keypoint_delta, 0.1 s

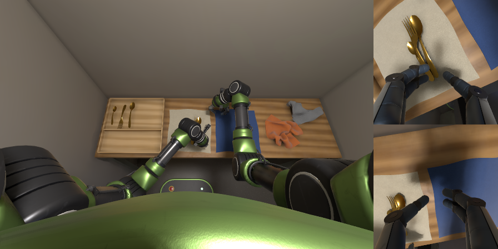R 186 833 453, 7 100 3, 99 -7 -7, 26, tips 0 -22 145, 12 21 147, -12 21 147. L 63 859 293, -2 95 31, 77 21 -60, 26, tips 0 22 145, 12 -21 146, -12 -21 147. Base. Head 0 66. Camera 916, 0 91 41, 100 0 0

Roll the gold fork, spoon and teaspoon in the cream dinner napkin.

R482507513492498495492501497t500500500i500500500m500500500 L515504502504503485485508475t500500500i500500500m500499500 B500500500 E500500
